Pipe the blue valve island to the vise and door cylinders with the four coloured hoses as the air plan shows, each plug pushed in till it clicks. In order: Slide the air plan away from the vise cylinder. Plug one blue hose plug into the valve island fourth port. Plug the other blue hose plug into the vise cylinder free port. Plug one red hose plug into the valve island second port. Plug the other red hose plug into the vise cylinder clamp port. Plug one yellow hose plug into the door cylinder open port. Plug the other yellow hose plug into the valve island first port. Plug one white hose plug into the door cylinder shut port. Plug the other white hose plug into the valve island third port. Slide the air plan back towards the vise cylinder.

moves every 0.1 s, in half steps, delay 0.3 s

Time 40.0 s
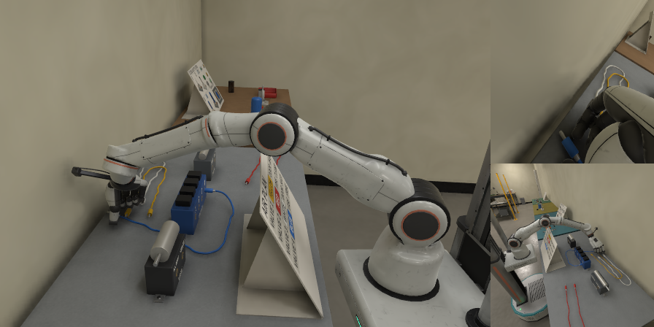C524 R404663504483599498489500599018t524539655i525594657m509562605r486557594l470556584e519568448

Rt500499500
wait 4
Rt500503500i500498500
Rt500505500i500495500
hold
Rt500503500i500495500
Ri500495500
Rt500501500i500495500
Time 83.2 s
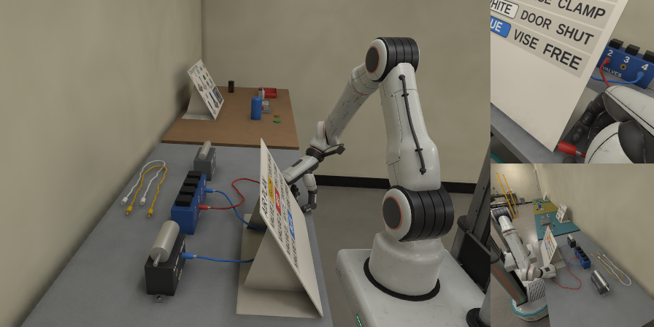C524 R547663516508593463402500478007t525546655i525587657m509561605r486557594l470556585e587533479

R501500497t500503500i501495500
Rt500504500i501495500
Rt500500499i500499500
Rt500502499i500498498m500500499r500501498l500500499
Rt500504497i500495496m500500495r500500496l500500496
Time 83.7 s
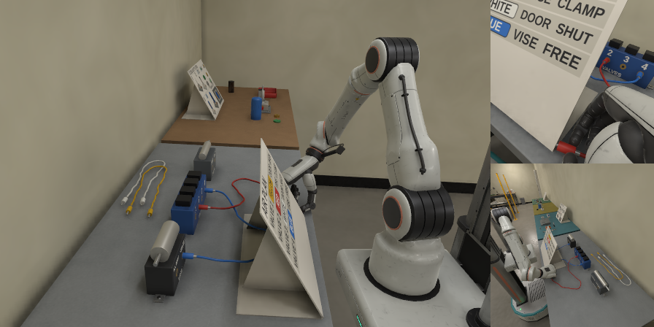C524 R547663516508593463402500478001t525549655i526581657m509561605r486557594l470556585e587533479

R499500498t501506498i501494497r500500496l501500496
Rt501504499i501497499m500500495r500500496l501501496
Rt500502500m500500496r500500496l501501496
Rm500500496r500500496
Rm500500496r500501496l500501497
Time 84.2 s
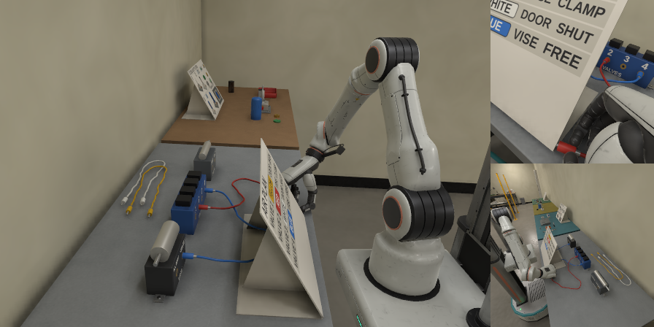C524 R547663516508593463402500478000t525549654i526580656m509562600r486557589l470556580e587533479

Rm500501497
hold
Rt500503499m500501499r499502499
R499500496
hold
Ri500497499
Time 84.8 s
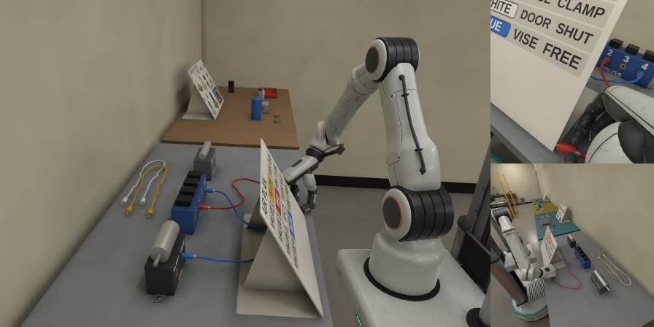C524 R547663516508593463402500478001t525549654i526580656m509562594r486558584l470558576e587533479

Rt501504499m500500499r500501499l500500499
Ri500496498m500500498r500501498l500501498
R499500498t501506498i501494497m500501497r500501497
R494494517t501512495i502488494m500500499r500500499l501500500
R486486543t503520490i504481489l501500500
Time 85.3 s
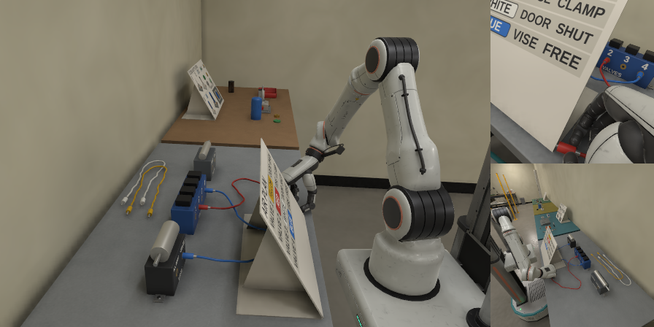C524 R547663516508593463402500478001t525549654i526580657m509563594r486559584l469558576e587533479

R473470555504508492500t503523488i504479487m500500499r500501499l501500499
R459456551507518485500t503519491i504482490m500501498r499501498l500501498
R448446545510524479500t503521490i504481489m500501498
R445444541511526479500t503523488i504479487r499501498
R445446535514526480500t504524488i505478486m500500499r500501499
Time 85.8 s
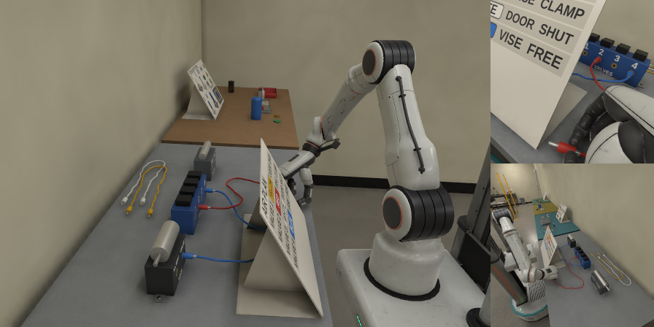C524 R544660524510593464402502480000t525551654i526579656m509563591r486560582l469558574e586535481

R445448529515526482500
R443452519513526484500
R438456512512526485500
R436464500512526485500
R435468492512524487500
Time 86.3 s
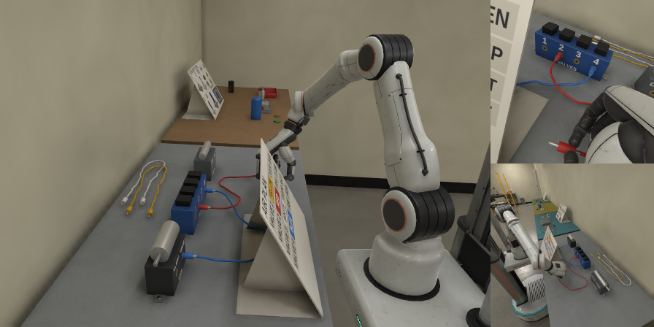C524 R530646535520593468403523504000t525551654i526579656m509564589r486561580l469559573e581531474

R436474483511522490500
R436478477512522491500
R435482473512524491500
R437484468510522492500
R440484464511522494500
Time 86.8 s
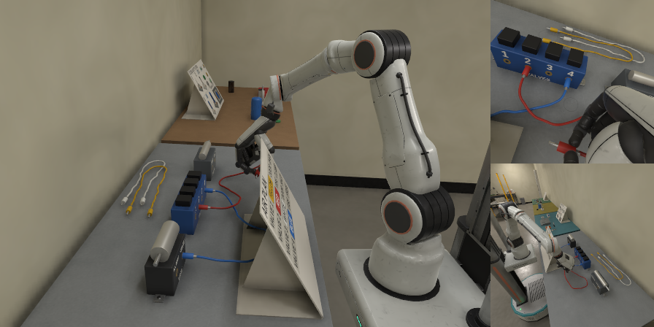C524 R512636535526592471412535532000t525551654i526579656m509564589r486561580l469559573e575528465

R446486462511522494500
R448488457511522494500
R451492454511522496500
R460492449509522497500
R467492444509520497500
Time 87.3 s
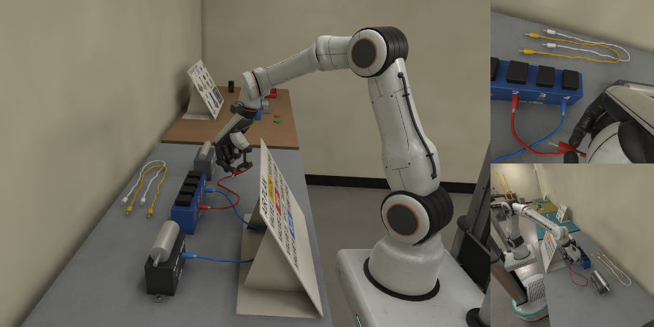C524 R497633527528592473423538551000t525551654i526579656m509564589r486561580l469559573e571526459

R474492439510520498500
R480494435510522498500
R487494430509522497500
R490494427510522498500
R494496426510522498500
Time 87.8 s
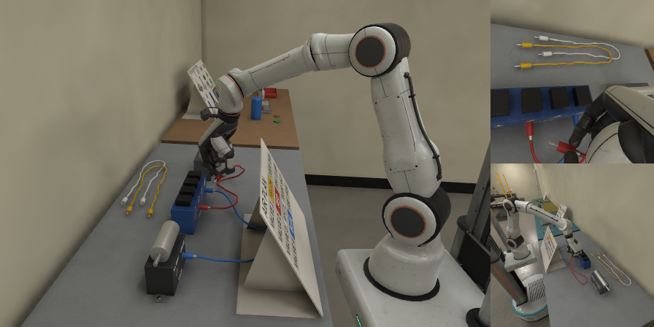C524 R485631513526593476437535569000t525551654i526579656m509564589r486561580l469559573e570524450

R496498425508520499500
R499500422509522501500
R501502421511522502500
R503502420511520502500
R505504420510520505500
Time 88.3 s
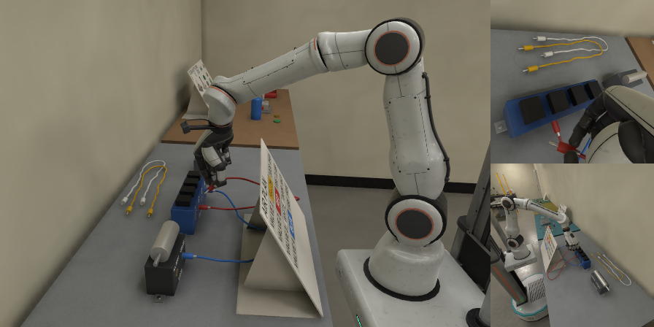C524 R482631492522596480456528585000t525551654i526579656m509564589r486561580l469559573e575520438

R506506419511522507500
R506506419511522507500
R506508419512520509500
R506512419512520510500
R505516420511518513500
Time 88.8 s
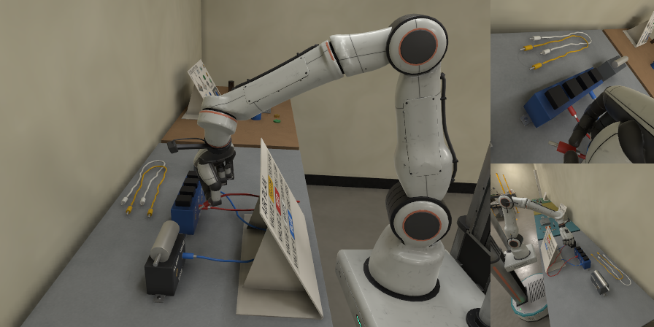C524 R483632473514598488472516595000t525551654i526579656m509564589r486561580l469559573e579519433

R503520420512518515500
R502522425513516517500
R499526428511516519500
R497530435509514520500
R494532438510510522500
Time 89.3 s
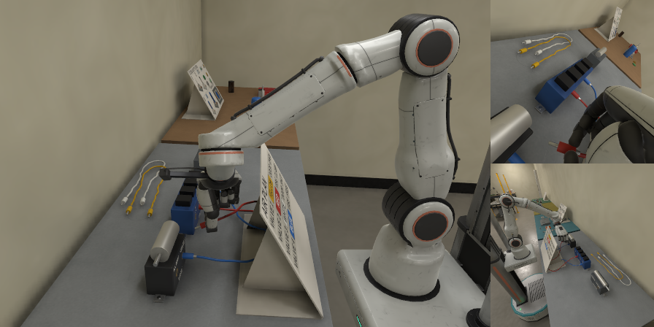C524 R483636449499600502491498600000t524551654i526579656m509564589r486561580l469559573e578519426

R493534445511506524500i505479487
R495536451510504526500t504519490i504482490m500501499r500501498l500501499
R497532463505502526500t504515493i503486493m500501498l500501498
R498530471504500522500t503511495i502490495
R500534483501500515500m500499500l501500500
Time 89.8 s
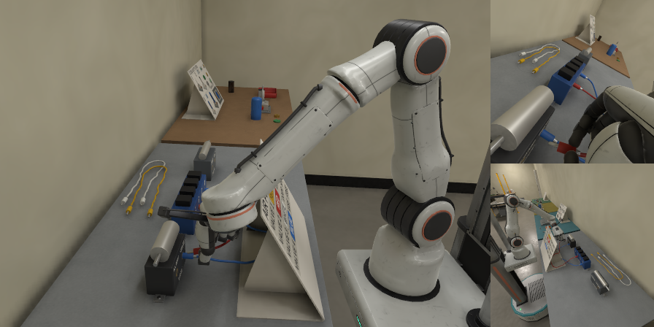C524 R480645433479596515503485599000t524551654i526579656m509564589r486561580l469559572e570522418

R499540492498500507500r499500501l501499501
R502526499499500503500t503513494i502487493m500500501
R503510501t503516492i503485491m500500501
Ri503484491
Rt502512494i502488494r500500499
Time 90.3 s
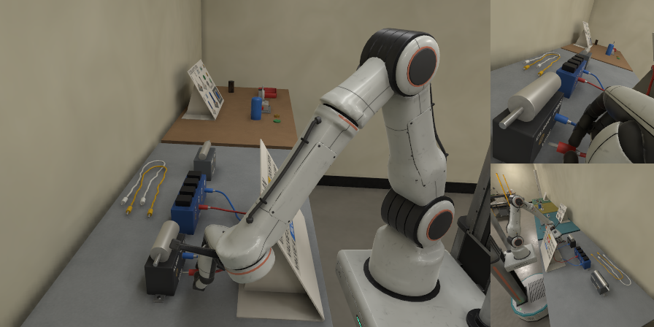C524 R478653428465592519506482598000t525551654i526579657m509564588r486562578l468560571e565525413

Rt502511495i502489495
hold
R501498504i502489494
R502498506
hold
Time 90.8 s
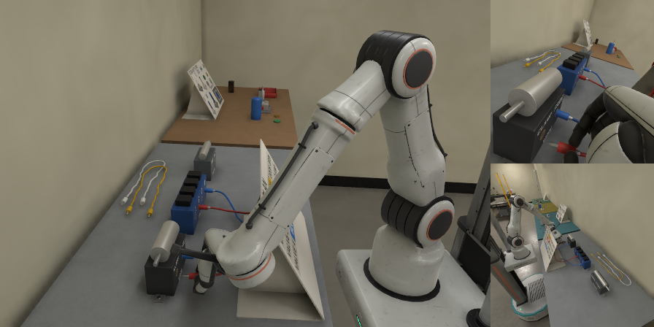C524 R478655428465592519506482598000t525551654i526579657m509564589r485561579l468559572e564525412

hold
hold
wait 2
R494496507499508498500
R485494512501514496500
R488496509501510497500t503512495i503488493r500500501
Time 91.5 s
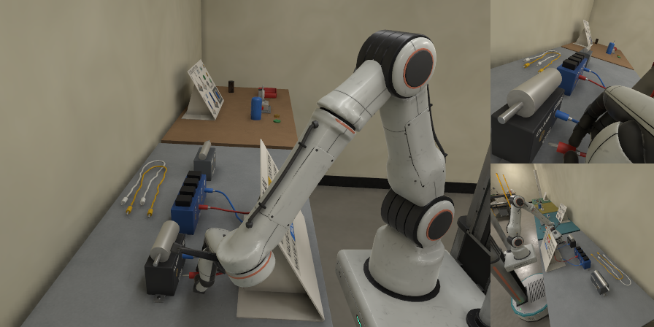C524 R478655428465592518506482598000t525551654i526579657m509564589r485561579l468559572e564525413

R497500503500504500500t502511495
hold
Rt502511495i501489494
hold
hold
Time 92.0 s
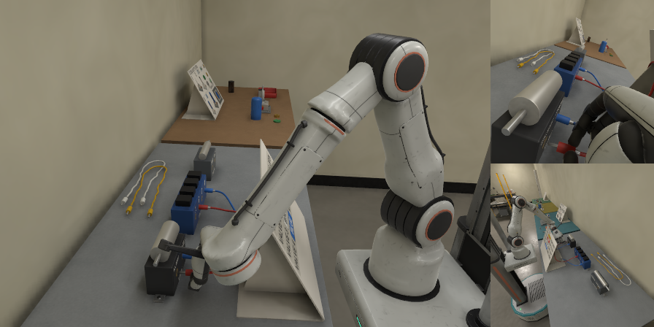C524 R476654430468592521512482598000t525551654i527579657m509564589r486561579l469559572e561527412

hold
hold
hold
R498500505
R496502506
R493500505
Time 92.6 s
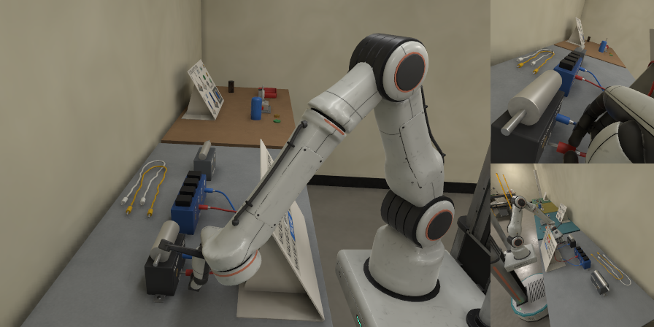C524 R476654430468592521512482598000t525551654i526579657m509564589r486561580l469559572e561527412

R492498503
R494498500
R496500499
R496498499t503513494i502486492
Rt504516493i503484491
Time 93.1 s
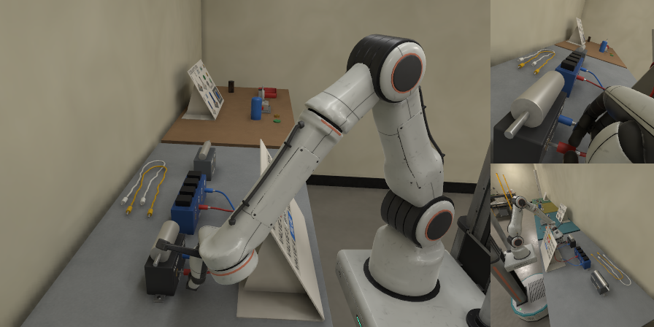C524 R475655430468592521512482598000t525551654i526579657m509564589r486561580l469559572e560527412

Rt505518491i504482489
Rt505520490i504480488
Rt505523488i505478486
Ri505477485
Rt505524487
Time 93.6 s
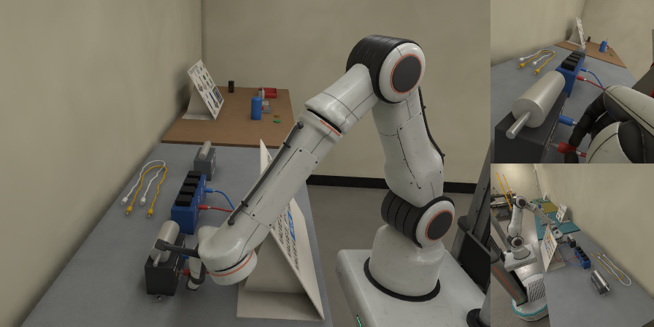C524 R475655430468592521512482598000t524551654i526579657m509564589r486561580l469559572e560527412

hold
hold
R500498500
R506498500
R509498501
Rt504521489i504480488r500500499
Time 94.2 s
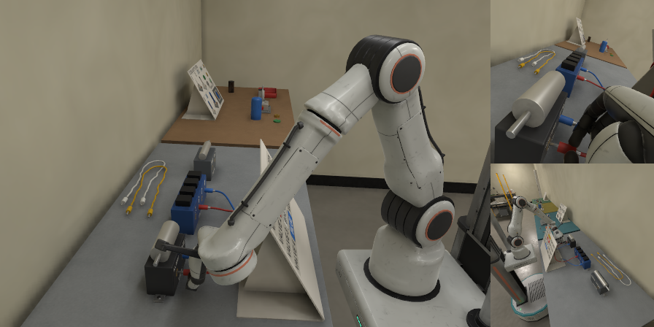C524 R475655430468592521512482598000t524551654i526579656m509564589r486561580l469559572e560527412

Rt504517492i503484491m500501498r500501498l500501499
Rt503513494i502488493r500501497l500501498
Rt503511496i502490495r500501499l500501499
Rt503511495m500500501l501500501
hold
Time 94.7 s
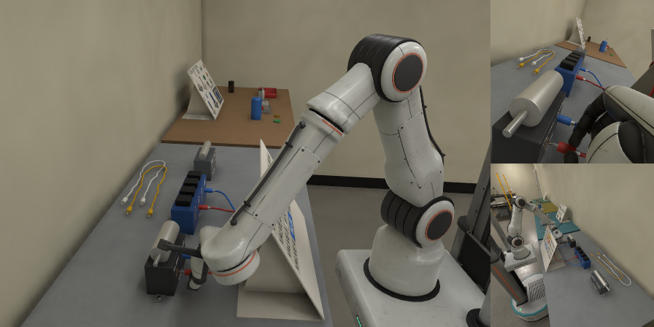C524 R475655430468592521512482598000t525551654i526579656m509564588r486561579l468560572e560527412

hold
Rm500499501r500499501l501499501
hold
R502496499t502510496i501491495
R503490490t502508497i501492496
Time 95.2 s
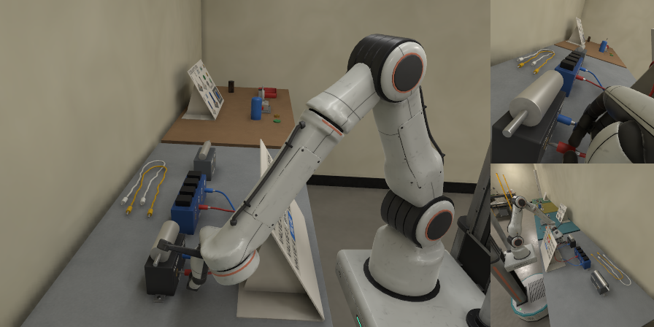C524 R475655430468592521512482598000t525551654i526579657m509565588r486562578l468560571e560527412

R505486485t501507497i501493496
R504490492t501506497i501494497
R502496499
Ri501495497
Rt501505498
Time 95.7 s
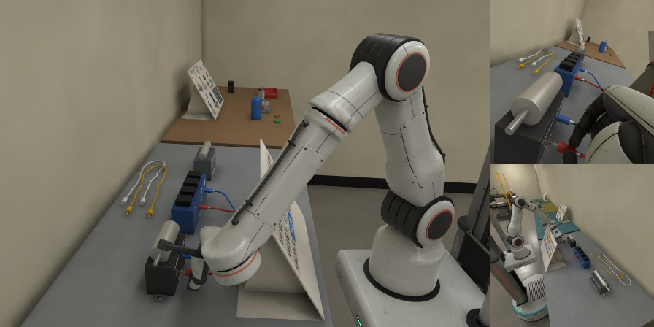C524 R476653428468592521512482598000t526551655i526579657m509564589r486561579l469559572e561526412

hold
hold
hold
hold
hold
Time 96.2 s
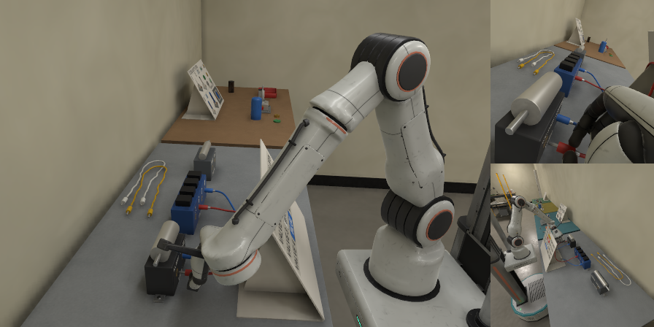C524 R476653428468592521512482598000t526550654i526579657m509564589r486561579l469559572e562526412

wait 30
Rt500505498
hold
hold
hold
hold
hold
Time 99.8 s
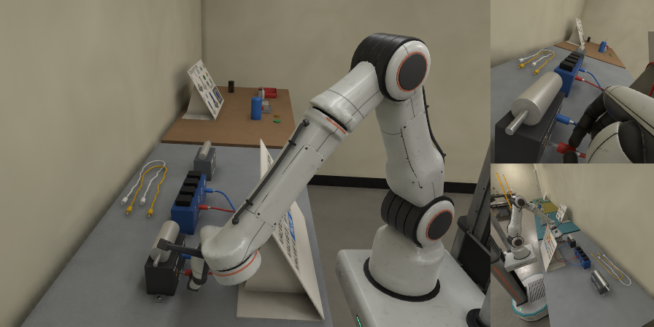C524 R476653428468592521512482598000t525550654i526579657m509564589r486561579l469559572e562526412

hold
hold
R498502505
R495504508
R494504507
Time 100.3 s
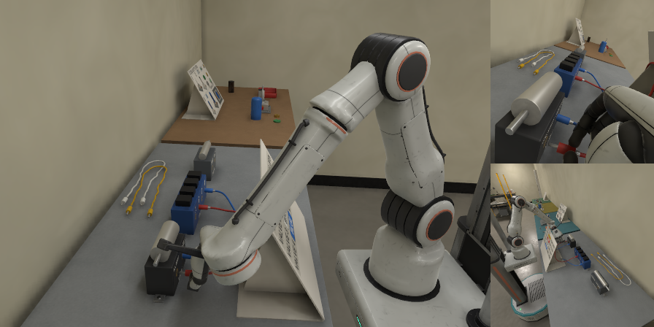C524 R476653428468592521512482598000t525550654i526579657m509564589r486561579l469559572e562526412

R495500504
R495500504
R495500504
hold
hold
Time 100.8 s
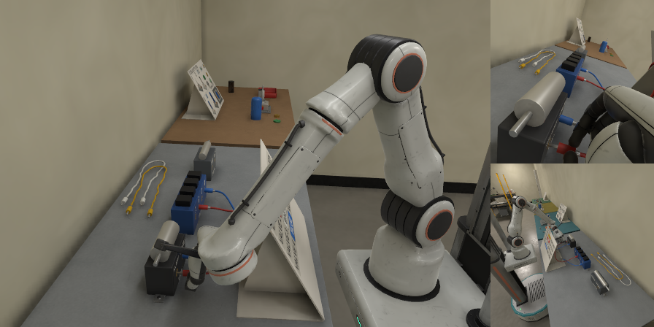C524 R474654429468592521512482598000t525550654i526579657m509564589r486561579l469559572e560527412

hold
hold
R501502504t501508497i501492496m500500501r499500501l501500501
R499506504t501511495i502489494
R495504504
R492500501t502513494i503486493r500500499
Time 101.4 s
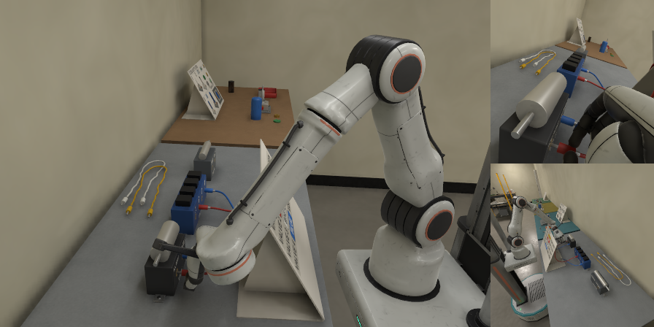C524 R474654429468592521512482598000t525550655i526579657m509564589r486561579l469559572e560527412

R487498500t503516493i504484491
R483500500t504518491i504482489
R478496499t504520490i501480487
R475494496t507522488i500477484
R481500501t508524488l500500499
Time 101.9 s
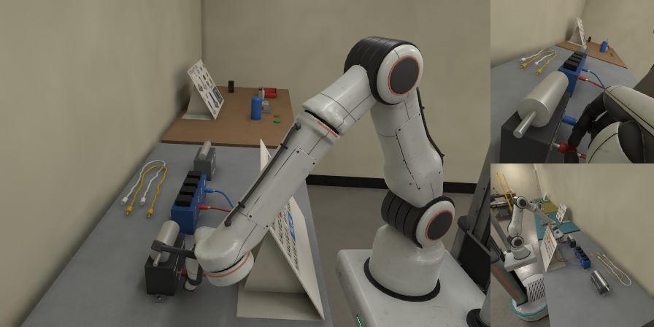C524 R473655430468592521513482598000t523551654i532579658m509564589r486561580l469559573e558528412

R485506501
R485504501
R487500500t506523488i505477485
hold
hold
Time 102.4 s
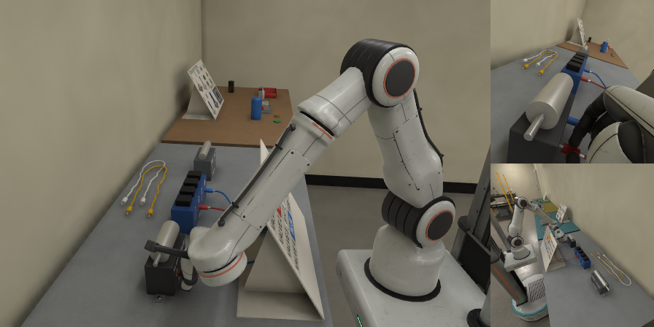C524 R470655429468592521513482598000t522552654i526579657m509564589r486561580l468559572e557529411

R484496502
R482494502
R479500501
R481504501
hold
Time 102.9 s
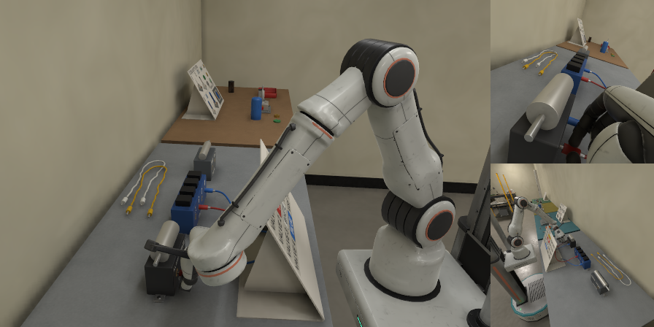C524 R470654430468592521513482598000t521552654i526579657m509564589r486561579l468559572e557529411

R481500501
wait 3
R482500504
R481500507
R480502503
R480502497
R480500499
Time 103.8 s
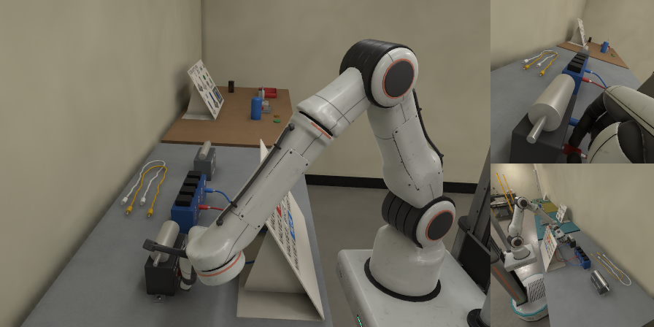C524 R469654430468592521513482598000t520552654i526579657m509564589r486561579l468559572e556529411

R480500503
hold
R484502504
hold
hold
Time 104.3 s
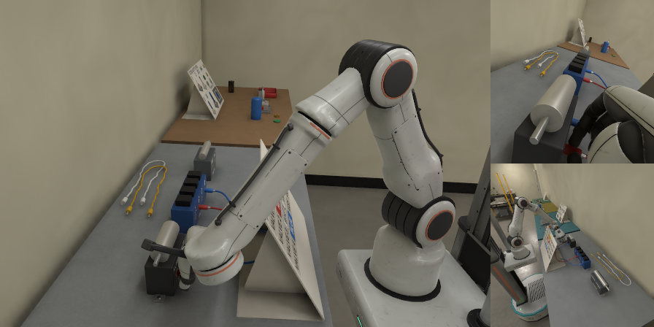C524 R468654430467592521513482598000t519552654i526579657m509564589r486561579l468559572e556529411

R496500501
R504498501
R506498500
Rt505518491i503482489
R503498501t501506497i501494497
Rt498500500i499500500
Rt498499500i497501500
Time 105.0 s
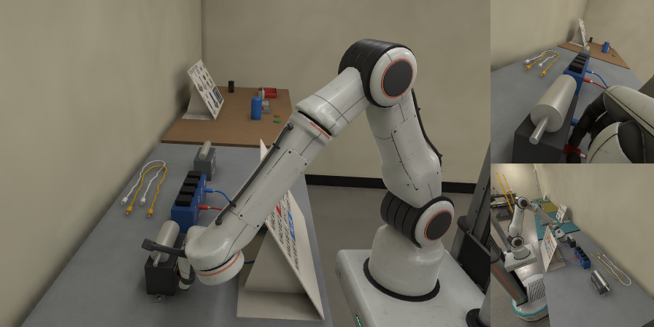C524 R469654430467592521512482598000t521552654i526579657m509564589r486561579l468559572e556529411

Rt499498500i499502500
Rt500497500i500502500
Rt501493500i499507499m500499502r500499502l500499502
Rt502490501i498512499m500499508
Rt503494500m500497510r500497508l501499506
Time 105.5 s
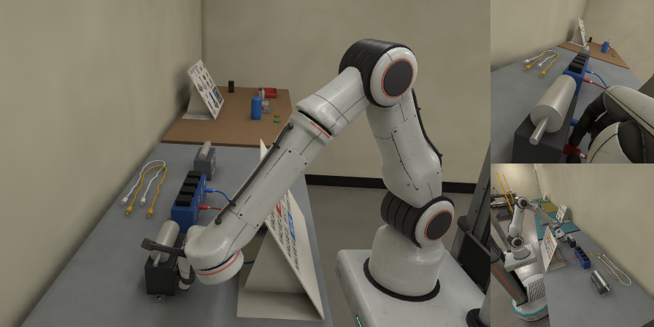C524 R469654429468592521512482598002t520550654i526581657m509564589r486561579l468559572e557529411

Rt503498500i499504500m500499510r500498506l502496506
Rm500500507l502498508
R501484502m500501505r500500503
R502458506499498498500i500499500r500500503l500501504
R507438514497494492500r500500503l500500503
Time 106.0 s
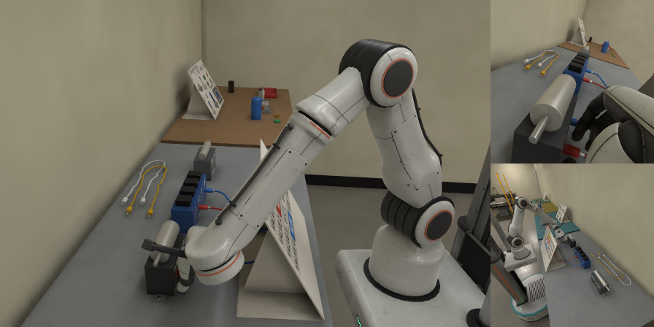C524 R469654429468592521512482598014t524541654i524592657m509561602r486558587l469555580e557529411

R517434528494488485500r500500503
R519436540491484480500m500500501r500500503
R517438545490482478500l501500500
R511442547491480480500r500499502
R500448547491480482500
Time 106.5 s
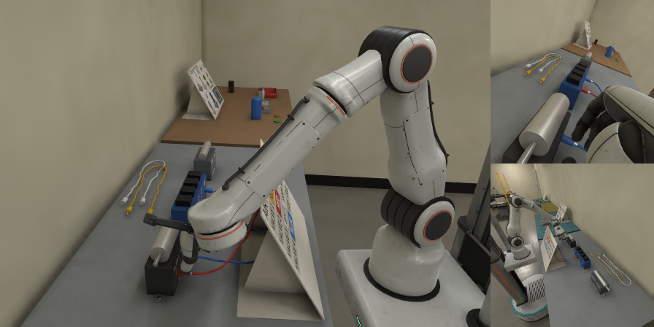C524 R472640434476596514502486599014t524542654i524592657m509562605r486558592l469556585e569522419

R490454548492478484500
R480462550492476484500
R472470551492476484500
R464480554493474486500
R460488553493472488500
